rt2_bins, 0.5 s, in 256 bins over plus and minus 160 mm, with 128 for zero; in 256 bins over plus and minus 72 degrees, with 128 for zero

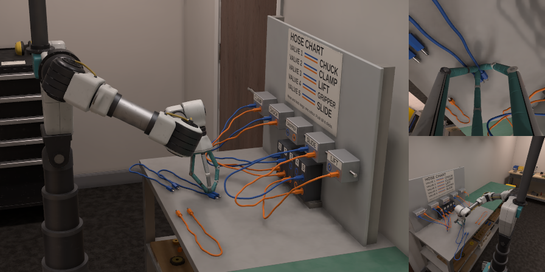R 514 -68 11, 11 -25 -96, 79 -57 24, 3, tips 0 -2 198, 11 8 197, -5 5 198. Base. Camera -143 -2156 1025, 28 90 -34, 96 -29 1

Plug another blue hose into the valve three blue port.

0 129 128 130 128 128 128 255 128 120 131 128 128 128 128 128 128 128 128 128
